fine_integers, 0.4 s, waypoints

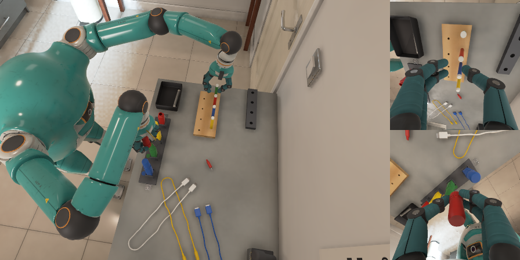R 438 -111 189, 0 0 -100, -59 -81 0, 16, tips 0 -17 145, 12 15 146, -12 17 146. L 637 183 149, -13 -5 -99, 99 0 -13, 25, tips 0 21 145, 12 -21 147, -12 -20 147. Base. Camera 639 -433 948, -6 46 -89, 99 15 2
43766,-11086,18919,29843,-9746,-1,1579,0,-1697,14458,1152,1512,14564,-1151,1672,14615,63692,18267,14950,-21728,-21803,1978,2465,0,2129,14514,1151,-2067,14667,-1152,-2025,14662,0,0,0

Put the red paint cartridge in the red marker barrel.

43732,-11014,18945,29852,-9746,1,84,0,-173,13839,1152,596,14249,-1151,73,14012,64657,17922,10887,-21508,-21652,1363,2482,0,2137,14511,1151,-2074,14672,-1152,-2004,14639,-2,16,1
